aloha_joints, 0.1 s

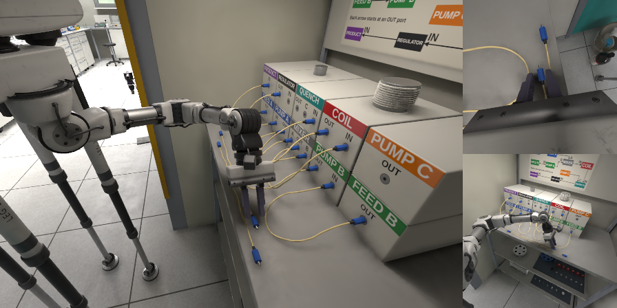R joints -68 78 79 111 -94 -75 22, 748 6 36, 24 -47 -85, -89 -46 0, 24. Torso joints 624. Base. Camera 787 -355 454, -22 80 -56, 97 26 0
[-1.180, 1.367, 1.371, 1.933, -1.647, -1.306, 0.379, 0.22, 0.624, 0.000, 0.000, 0.000]

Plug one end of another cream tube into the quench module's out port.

[-1.180, 1.365, 1.373, 1.934, -1.646, -1.305, 0.380, 0.17, 0.624, 0.000, 0.000, 0.000]
